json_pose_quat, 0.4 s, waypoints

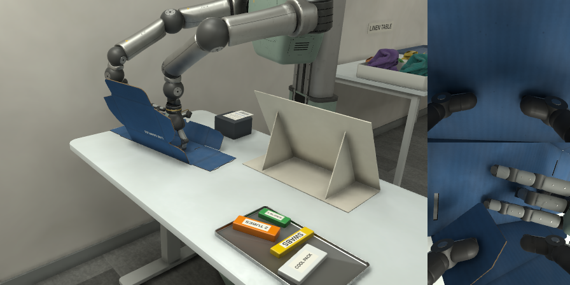R 579 -100 823, -37 52 -77, -61 49 63, 38, tips 0 -28 128, 23 101 130, 0 28 131, -23 100 131. L 483 -3 753, 1 -1 -100, -46 89 -1, 40, tips 0 29 129, 23 -102 130, 0 -28 130, -23 -101 130. Base. Camera 822 1363 1361, -32 -87 -38, -94 34 2
{"right": {"position": [0.579, -0.100, 0.823], "rotation": [0.068, 0.378, -0.861, -0.334], "gripper": 0.038, "thumb": [0.000, -0.028, 0.128], "index": [0.023, 0.101, 0.130], "middle": [0.000, 0.028, 0.131], "ring": [-0.023, 0.100, 0.131]}, "left": {"position": [0.483, -0.003, 0.753], "rotation": [0.003, -0.235, 0.972, -0.004], "gripper": 0.040, "thumb": [0.000, 0.029, 0.129], "index": [0.023, -0.102, 0.130], "middle": [0.000, -0.028, 0.130], "ring": [-0.023, -0.101, 0.130]}, "base": [0.000, 0.000, 0.000]}

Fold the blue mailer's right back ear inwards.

{"right": {"position": [0.578, -0.095, 0.821], "rotation": [0.069, 0.378, -0.860, -0.336], "thumb": [0.000, -0.029, 0.129], "index": [0.023, 0.103, 0.129], "middle": [0.000, 0.029, 0.130], "ring": [-0.023, 0.103, 0.129]}, "left": {"position": [0.481, -0.002, 0.739], "rotation": [0.000, -0.236, 0.972, -0.003], "gripper": 0.066, "thumb": [0.000, 0.036, 0.133], "index": [0.023, -0.105, 0.127], "middle": [0.000, -0.046, 0.137], "ring": [-0.023, -0.103, 0.128]}, "base": [-0.001, 0.000, 0.000]}
